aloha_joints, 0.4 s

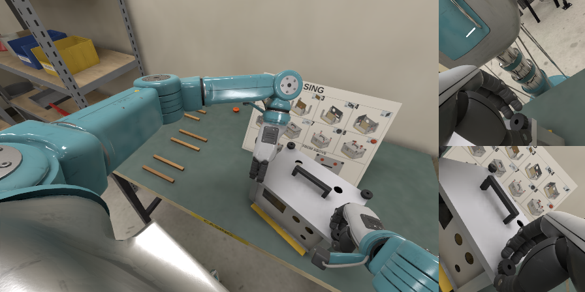R joints 60 30 -78 135 21 -98 76, 378 -52 1011, 9 2 -100, 97 22 9, 24, tips 15 28 123, 24 65 125, 6 68 125. L joints 77 31 -77 79 110 -104 -107, 420 168 1011, 0 0 -100, 92 38 0, 27, tips 16 -26 124, 24 -68 125, 6 -67 124. Torso joints 385. Base. Head 39 47. Camera 106 50 1442, 54 43 -73, 63 -78 0
[1.337, 0.545, -1.337, 1.371, 1.914, -1.812, -1.875, 0.28, 0.016, -0.026, 0.124, 0.024, -0.068, 0.125, 0.006, -0.067, 0.124, 1.039, 0.523, -1.366, 2.353, 0.369, -1.715, 1.330, 0.25, 0.015, 0.028, 0.123, 0.024, 0.065, 0.125, 0.006, 0.068, 0.125, 0.385, 0.000, 0.000, 0.000, 0.677, 0.812]

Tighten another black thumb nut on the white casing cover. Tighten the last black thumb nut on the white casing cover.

[1.337, 0.544, -1.337, 1.370, 1.914, -1.812, -1.875, 0.28, 0.016, -0.025, 0.125, 0.024, -0.068, 0.125, 0.006, -0.068, 0.124, 1.040, 0.524, -1.365, 2.349, 0.371, -1.711, 1.327, 0.28, 0.015, 0.026, 0.124, 0.024, 0.068, 0.125, 0.006, 0.068, 0.126, 0.385, 0.000, 0.000, 0.000, 0.676, 0.812]
